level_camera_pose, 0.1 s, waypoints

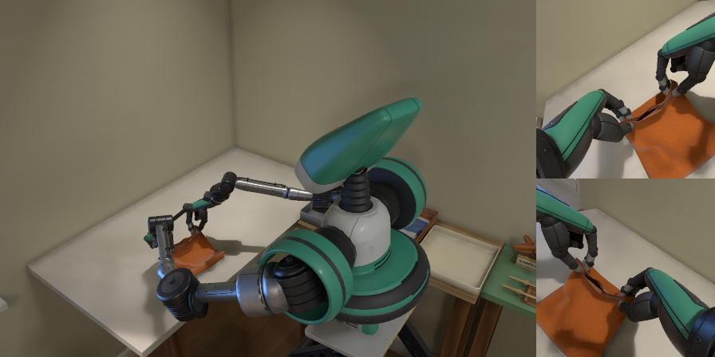R -252 1002 1317, -9 96 -25, -91 2 42, 0, tips 16 41 123, 24 56 125, 6 55 124, -10 43 56, -22 42 51. L -327 1001 1224, 22 96 16, 65 -2 -76, 0, tips 16 -41 124, 24 -55 125, 7 -56 125, -10 -43 56, -22 -42 51. Base. Camera 1072, 0 51 86, 100 0 0
R437750579491596475409502542000t500500500i500500500m500500500r500500500l500500500 L418750556522596516565498424000t500500500i500500500m500500500r500500500l500500500 B500500500

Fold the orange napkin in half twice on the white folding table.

R436752580492596475409503542000t500512496i499493498m500494497l500499501 L417752557522596515565497424000t500489496i498506498m499506497r499501500
